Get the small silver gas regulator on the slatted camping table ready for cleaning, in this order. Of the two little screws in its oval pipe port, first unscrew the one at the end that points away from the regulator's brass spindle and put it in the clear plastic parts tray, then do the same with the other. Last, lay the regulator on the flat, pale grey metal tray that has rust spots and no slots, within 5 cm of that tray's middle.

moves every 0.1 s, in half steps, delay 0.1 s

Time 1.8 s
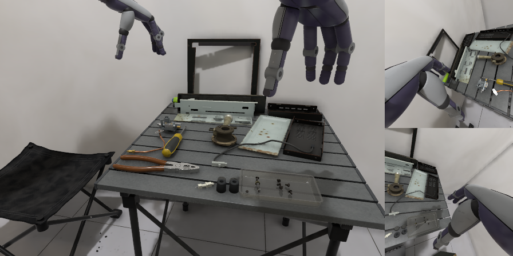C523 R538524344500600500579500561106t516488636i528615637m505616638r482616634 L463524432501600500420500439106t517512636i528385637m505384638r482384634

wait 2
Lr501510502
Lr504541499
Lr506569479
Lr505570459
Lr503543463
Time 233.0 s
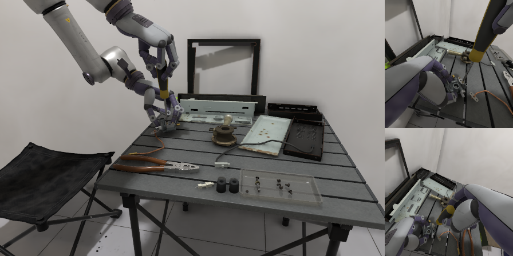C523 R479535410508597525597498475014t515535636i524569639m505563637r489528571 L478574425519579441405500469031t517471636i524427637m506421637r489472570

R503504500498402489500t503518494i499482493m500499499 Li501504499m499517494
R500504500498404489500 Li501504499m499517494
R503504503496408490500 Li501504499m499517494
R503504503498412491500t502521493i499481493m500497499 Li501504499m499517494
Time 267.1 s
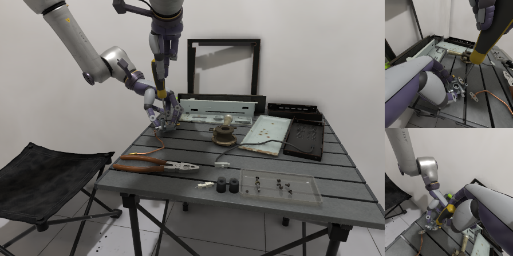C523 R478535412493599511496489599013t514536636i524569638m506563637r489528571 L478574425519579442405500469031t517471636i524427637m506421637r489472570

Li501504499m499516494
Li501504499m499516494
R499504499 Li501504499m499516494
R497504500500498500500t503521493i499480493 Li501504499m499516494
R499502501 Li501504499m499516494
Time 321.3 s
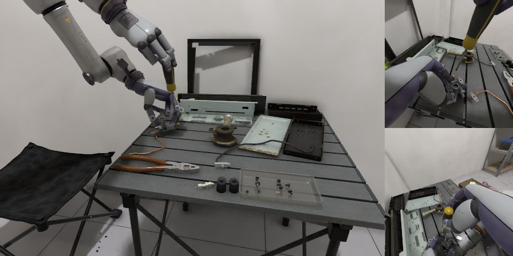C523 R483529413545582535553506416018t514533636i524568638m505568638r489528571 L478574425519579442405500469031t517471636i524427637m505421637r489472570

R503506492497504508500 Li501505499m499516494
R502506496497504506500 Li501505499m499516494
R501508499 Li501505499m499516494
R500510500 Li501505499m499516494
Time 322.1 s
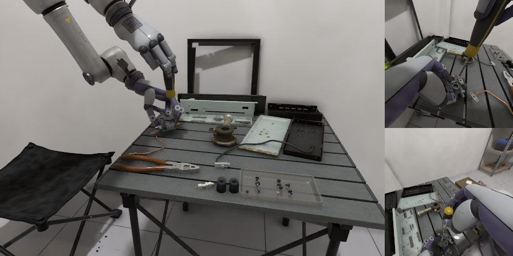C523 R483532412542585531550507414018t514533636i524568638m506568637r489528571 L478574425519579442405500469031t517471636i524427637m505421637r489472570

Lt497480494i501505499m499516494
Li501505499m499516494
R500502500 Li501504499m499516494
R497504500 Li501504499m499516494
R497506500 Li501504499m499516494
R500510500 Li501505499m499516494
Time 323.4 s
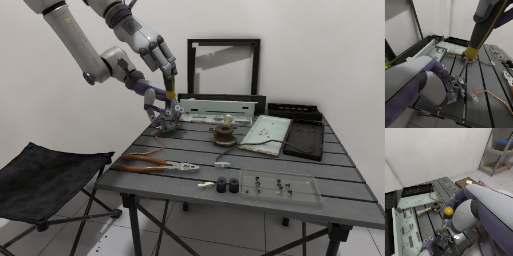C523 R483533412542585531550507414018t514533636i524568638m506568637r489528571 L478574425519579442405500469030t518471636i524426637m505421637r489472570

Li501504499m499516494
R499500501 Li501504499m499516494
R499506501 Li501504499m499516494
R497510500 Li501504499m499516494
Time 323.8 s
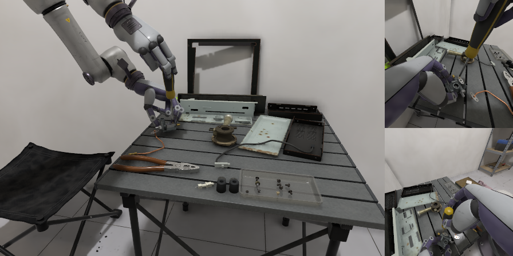C523 R483533412542585531550507414018t514533636i524568638m506568637r489528571 L478574425519579442405500469030t518471636i524427637m505421637r489472570

R500510500 Lt495482495i501504499m499516494
R500510500 Lt494482495i501504499m499516494
Li501504499m499516494
Li501504499m499516494
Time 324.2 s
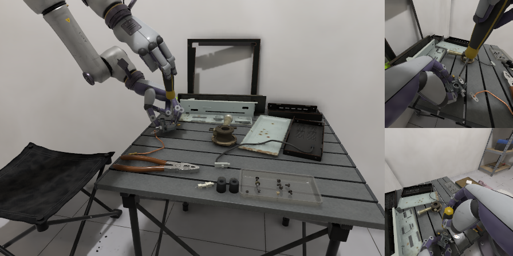C523 R483533412542585531550507414018t514533636i524568638m506568637r489528571 L478574425519579442405500469030t518471636i524426637m506421637r489472570

Rt502526491i499489496 Li501504499m499516494
R500504500 Li501504499m499516494
R500498500 Li501504499m499516494
R500496500 Li501504499m499516494
R499498501 Lt494482495i501504499m499516494
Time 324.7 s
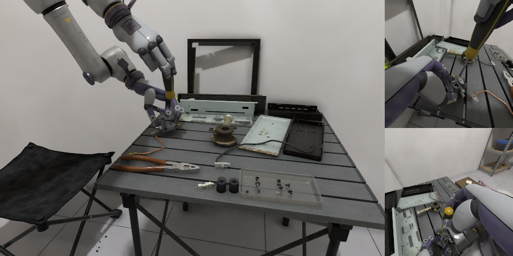C523 R482533412542585531550507414018t513533636i524568638m506568637r489528571 L478574425519579441405500469030t518471636i524427637m505421637r489472570

R499504501 Li501503499m499516494
R499510499 Li501503499m499516494
R500510500 Li501504499m499516494
R500508500 Lt494481494i501504499
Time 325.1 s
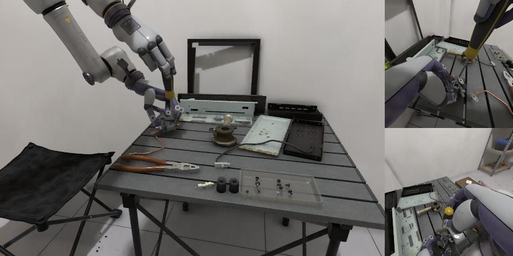C523 R482533412542585531550507414018t513533636i524568638m505568637r489528571 L478574425519579441405500469030t518471636i524427637m505421637r489472570

Lt494480494i501504499m499517493
Li501505499
Li501505499
R500502500 Li501505499m499518493
R500496500 Li501505499m499518493
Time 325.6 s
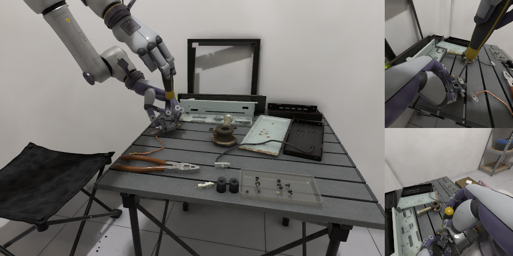C523 R482533412542585531550507414018t513533636i524568638m505568637r489528571 L478574425519579441405500469030t518471636i524426637m506421637r489472570

Li501505499
Li501505499m499517493
R497504500 Li501504500
R497510500 Li501504499
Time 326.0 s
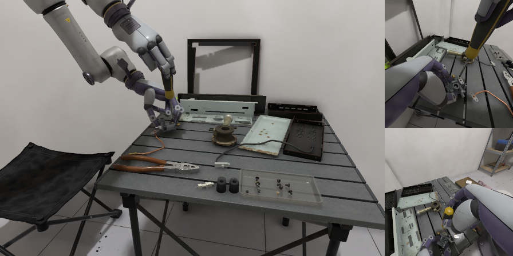C523 R482533412542585531550507414018t513533636i524568638m506568637r489528571 L478574425519579441405500469030t517471636i524427637m506421637r489472570

Li501504499m499517494
Lt494482495i501504499m499516494
Li501504499m499516494
Li501504499m499516494
Li501504499m499516494
R500502500 Li501504499m499516494
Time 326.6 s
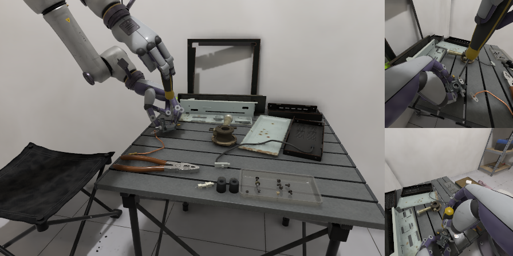C523 R482533412542585531550507414018t513533636i524568638m506568637r489528571 L478574425519579441405500469030t518471636i524427637m505421637r489472570

R500496500 Li501504499m499516494
Li501504499m499516494
Li501503499m499516494
R500504500 Li501503499m499516494
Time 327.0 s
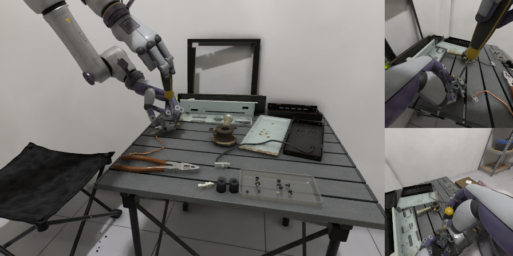C523 R482533412542585531550507414018t513533636i524568638m506568637r489528571 L478574425519579441405500469031t517471636i524427637m506421637r489472570

R500510500 Li501503500m499516494
Lt495480494i501504500m499517494
R500508500 Li501504500m499517494
Lt494481494i501504499m499517494
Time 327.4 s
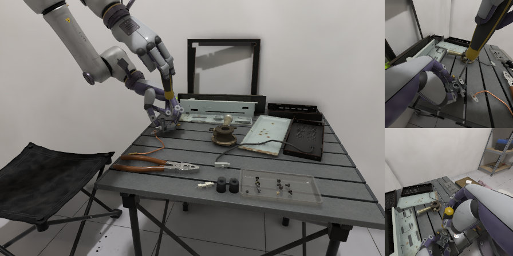C523 R482533412542585531550507414018t513533636i524568638m505568637r489528571 L478574425519579441405500469030t517471636i524427637m505421637r489472570

Lt494483495i501503499m499516494
R500506500 Lt494484495i501503499m499515494
R500498500 Lt494485496i501503500m499515495
R500490500 Lt494484495i501503499m499516494
R501490501 Lt495482495i501503499m499516494
R501496501 Lt495483495i501503499m499516494
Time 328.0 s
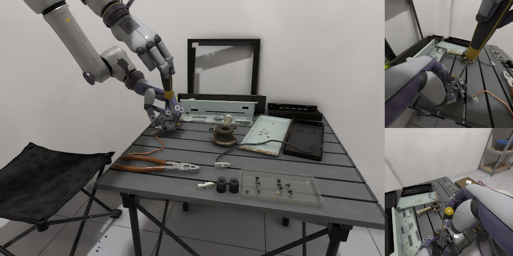C523 R482532411542585531550507414018t513533636i524568638m506568637r489528571 L478574425519579441405500469031t517471636i524427637m505421637r489472570

Lt496481495i501503499m499516494
Lt496480494i501504499m499517494
Lt496479494i501505499
Li501505499
Lt496478493i501505499m499518493
Li501505499
R499502501 Li501505499m499517493
R499506501 Lt496479494i501505499m499517493
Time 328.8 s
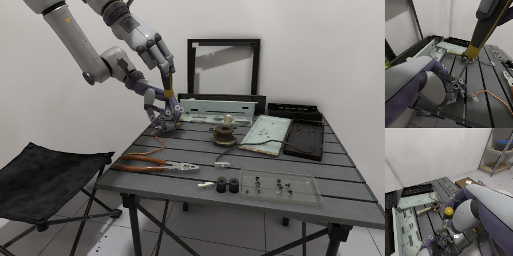C523 R482532412542585531550507414018t513533636i524568638m506568637r489528571 L478574425519579441405500469030t517471636i524427637m505421637r489472570

R499510501 Li501505499
R501508501 Li501505499
Li501505499
Lt496479494i501505499m499517494
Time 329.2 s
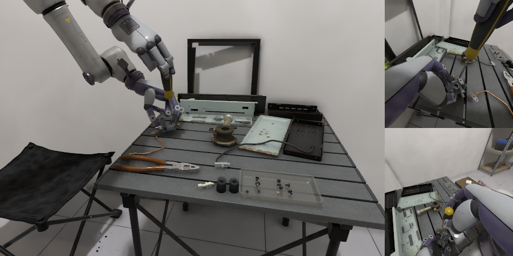C523 R482533412542585531550507414018t513533636i524568638m506568637r489528571 L478574425519579441405500469030t517471636i524427637m505421637r489472570

Li501505499m499517494
Li501505499m499517494
R500506497500486500500 Lt496480494i501504499m499517494
R503506497499466499500 Li501504499m499517494
R506504497497444494500i500490497 Li501504499m499517494
R507504496498426491500 Li501504499
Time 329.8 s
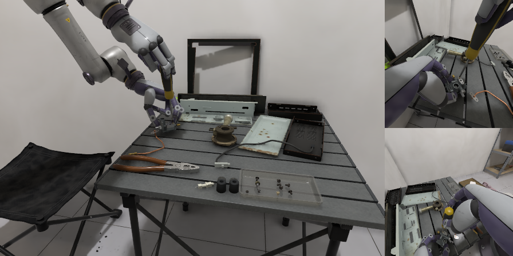C523 R482533412539585536560506420018t513533636i524568638m506568637r489528571 L478574425519579442405500469030t517471636i524427637m505421637r489472570

R506504492499412490500 Li501504499
R508504490499406490500 Li501504499
R507504496496406490500 Lt495481494i501504499
R509504498496408490500 Li501504499
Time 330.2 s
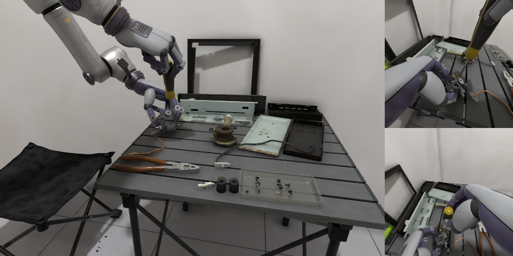C523 R483533411517583553596499471018t514533636i524568638m505568637r489528571 L478574425519579441405500469030t518471636i524427637m505421637r489472570

R510504499498410491500 Li501504499m499517493
R507504502498416491500 Li501505499m499517493
R504504502499418490500 Lt495480494i501505499m499517493
R507504502500418492500 Li501505499m499517493
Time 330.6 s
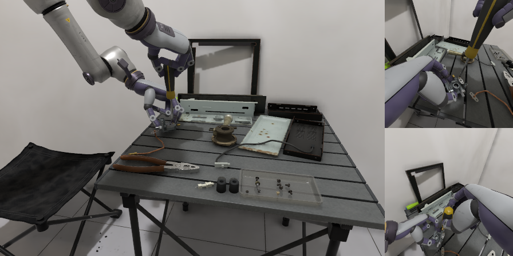C523 R484533412487585551593493537018t514533636i524568638m506568637r489528571 L478574425519579442405500469030t518471636i524426637m506421637r489472570

R508502506499420493500 Li501505499m499517493
R505502506499426493500 Li501505499m499517493
R506502503500436494500 Lt494480494i501505499
R506502503500442494500 Li501505499
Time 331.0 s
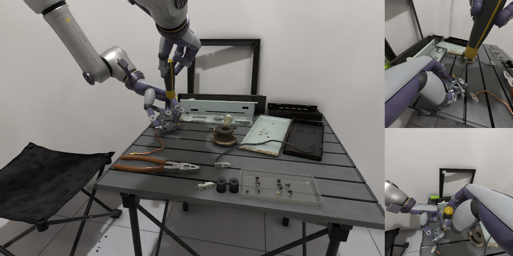C523 R484533413465587535556489582018t514533636i524568638m506568637r489528571 L478574425519579442405500469030t518471636i524427637m505421637r489472570

R504504504500446494500 Li501505499m499517494
R504504502502452496500 Li501505499m499517494
R504502504500456497500t500526491 Li501505499
R503502506500458497500 Li501504499
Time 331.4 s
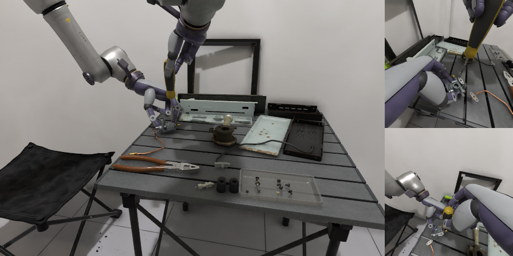C523 R484533413458589519518488598018t514533637i524569638m506568637r489528571 L478574425519579442405500469030t518471636i524427637m506421637r489472570

R501504501503460497500 Lt494481494i501504499
R500502500503462497500 Li501504499m499517494
R498502507500458497500 Li501504499m499517494
R500502508500452497500 Li501504499
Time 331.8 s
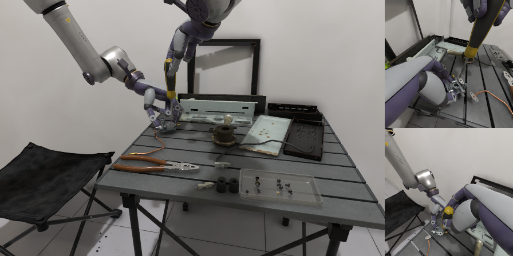C523 R484533413458590506488488598018t514533636i524569638m506568637r489528571 L478574425519579442405500469030t517471636i524427637m505421637r489472570

R501504501499462499500 Lt494480494i501504499m499517493
R499506496499480499500 Li501505499m499518493
Lt495479494i501505499m499518493
Li501505499m499518493
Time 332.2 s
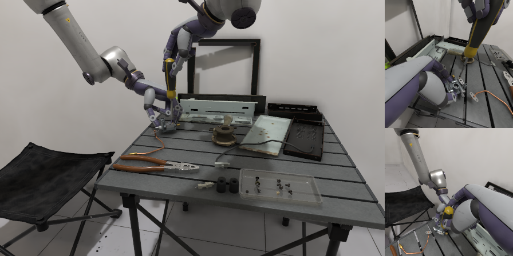C523 R484533413460592494462490592018t514533636i524569638m505568637r489528571 L478574425519579442405500469030t517471636i524427637m506421637r489472570

Li501505499m499518493
R499498501 Lt494480494i501505499m499518493
R499490501 Li501505499m499517493
R503484500501512504500 Li501504499m499517493
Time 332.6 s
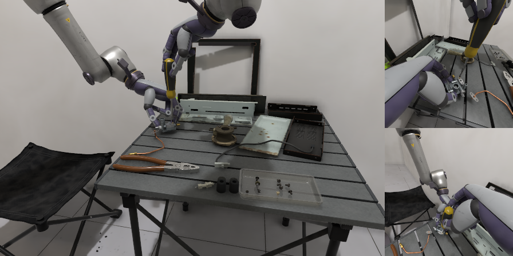C523 R484533413460592494462489592018t514533636i524569638m505568637r489528571 L478574425519579441405500469030t517471636i524427637m505421637r489472570

R503480500503536506500 Li501504499m499517493
R502484496503550506500 Li501504499
R499494493500546503500 Li501504499
R502502490500542503500 Li501504499m499517493
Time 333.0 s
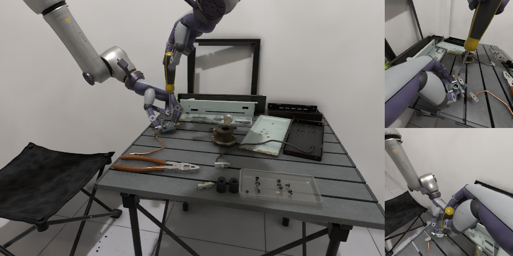C523 R484529413456590507488487598018t512534636i524568638m505569637r489528571 L478574425519579441405500469030t516471636i524427637m505421637r489472570

R499502493500540503500 Lt496479494i501504499m499517493
R499502496497540503500 Li501505499m499518493
R499500499497540503500 Li501505499m499518493
R497500497499540501500 Li501505499m499518493
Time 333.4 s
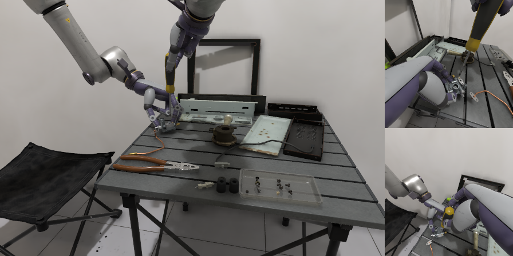C523 R484529412458588520519487597018t512534636i524568638m505569637r489528571 L478574425519579441405500469030t516471636i524427637m506422637r489472570

R494500497500542500500 Li501504499m499518493
R494500500499544501500 Li501504499m499517493
R497500500498550504500 Li501504499m499517493
R496500498498556504500 Li501504499m499517493
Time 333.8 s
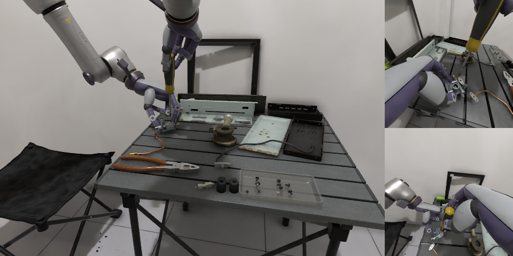C523 R484529412464588532550488586018t512534636i524568638m505569637r489528571 L478574425519579441405500469030t516471636i524427637m505422637r489472570

R496500498498560504500t504526491i500489497m500485493 Li501505499m499518493
R493500498498566504500 Li501505499m499518493
R492500500498574504500 Lt496478493i501505499m499518493
R494500500498576507500 Li501505499m499518493
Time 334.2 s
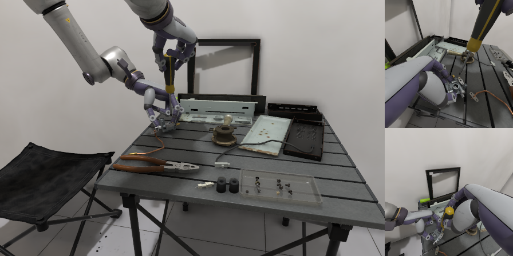C523 R484529412479586546584492553018t512534636i524568638m506569637r489528571 L478574425519579441405500469030t516471636i524427637m505422637r489472570

R494500500498578507500 Li501505499m499518493
R493500501498580507500 Lt497478494i501505499m499518493
R491500502498584510500 Li501505499m499518493
R491498505498588510500 Li501505499m499518493
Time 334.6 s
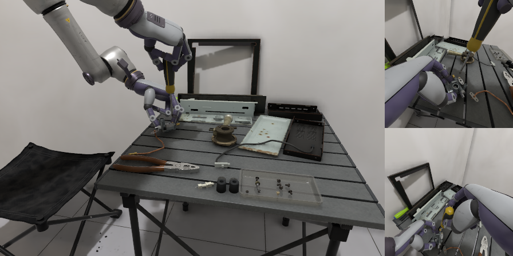C523 R484529411504586551600498496018t512534636i524568638m506569637r489528571 L478574425519579441405500469030t516471636i524427637m506422637r489472570

R493498507498592510500 Lt497479494i501504499m499517493
R494500508498596513500 Li501504499m499517493
R496500504499588514500 Li501504499
R496500501501574513500 Li501504499m499517494
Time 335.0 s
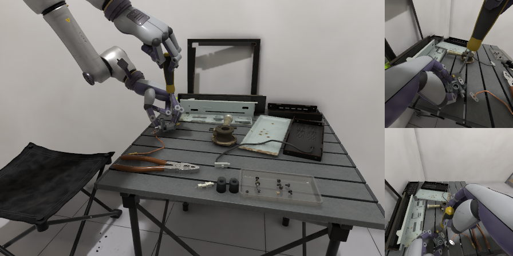C523 R483529412528588538574505433018t512534636i524568638m506569637r489528571 L478574425519579441405500469031t516471636i524427637m505422637r489472570

R498504504500550508500 Li501504499m499517494
R498508504500522503500 Li501504500m499517494
R499510501 Li501504499m499517493
R500510500 Li501504499m499517493
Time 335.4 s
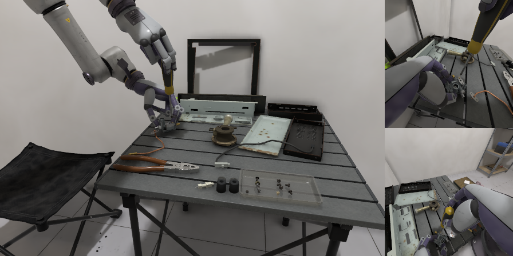C523 R482530412534590528550508414018t512534636i524568638m506569637r489528571 L478574425519579441405500469031t516471636i524427637m505421637r489472570

R500508500 Lt497480494i501504499m499517494
Li501504499m499517494
Rt505526491 Li501504499m499517494
Lt497479494i501504499
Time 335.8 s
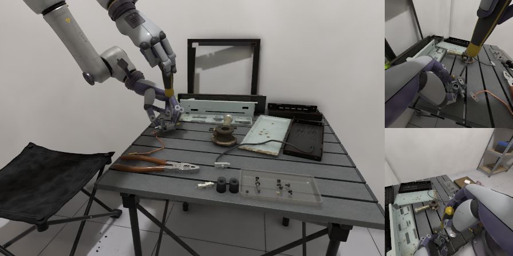C523 R482532412534589529551508414018t512534636i524568638m505569637r489528571 L478574425519579441405500469031t516471636i524427637m505421637r489472570

Li501504499m499517493
R501502501 Li501504499m499517493
R501506501 Li501505499m499517493
R503510500 Li501505499m499518493
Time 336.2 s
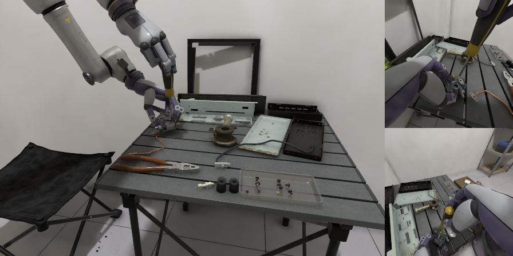C523 R483532412534589529551508414018t513534636i524569638m506569637r489528571 L478574425519579441405500469031t516471636i524427637m505422637r489472570

R503510500 Lt497478493i501505499m499518493
R501508501 Li501505499m499518493
Li501505499m499518493
Li501505499m499518493
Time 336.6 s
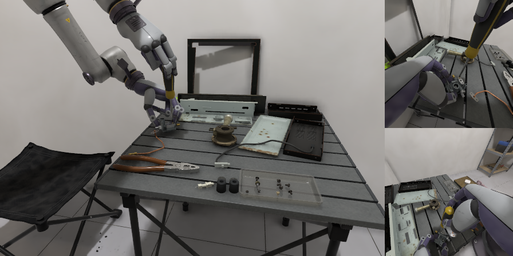C523 R483533412534589529551508414018t514534636i524569638m505568637r489528571 L478574425519579441405500469030t517471636i524427637m505421637r489472570

Lt496479494i501505499m499518493
Li501505499m499518493
R501504499500490500500 Li501505499m499518493
R501504499499474499500 Li501505499m499517493
R504504499499452496500 Li501505499m499517494
